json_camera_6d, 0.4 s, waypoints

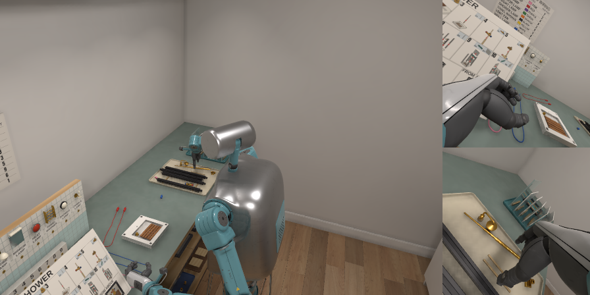R -161 102 2094, -3 91 42, 17 -41 90, 53, tips 16 0 125, 15 92 128, 6 43 74. L -317 465 1279, -5 -21 98, 100 3 6, 31, tips 15 -23 125, 21 -70 125, 4 -70 125. Base. Camera 1125, 6 -89 -46
{"right": {"position": [-0.161, 0.102, 2.094], "rotation": [-0.984, -0.102, 0.145, 0.174, -0.408, 0.896], "gripper": 0.053, "thumb": [0.016, 0.000, 0.125], "index": [0.015, 0.092, 0.128], "middle": [0.006, 0.043, 0.074]}, "left": {"position": [-0.317, 0.465, 1.279], "rotation": [0.042, -0.977, -0.210, 0.998, 0.030, 0.060], "gripper": 0.031, "thumb": [0.015, -0.023, 0.125], "index": [0.021, -0.070, 0.125], "middle": [0.004, -0.070, 0.125]}, "base": [0.000, 0.000, 0.000]}

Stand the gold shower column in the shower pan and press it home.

{"right": {"position": [-0.162, 0.103, 2.128], "rotation": [-0.990, -0.104, 0.091, 0.128, -0.445, 0.886], "gripper": 0.031, "thumb": [0.016, 0.018, 0.106], "index": [0.016, 0.079, 0.110], "middle": [0.007, 0.043, 0.075]}, "left": {"position": [-0.317, 0.465, 1.279], "rotation": [0.042, -0.977, -0.210, 0.998, 0.030, 0.060], "gripper": 0.031, "thumb": [0.016, -0.023, 0.125], "index": [0.021, -0.070, 0.125], "middle": [0.004, -0.069, 0.125]}, "base": [0.000, 0.000, 0.000]}
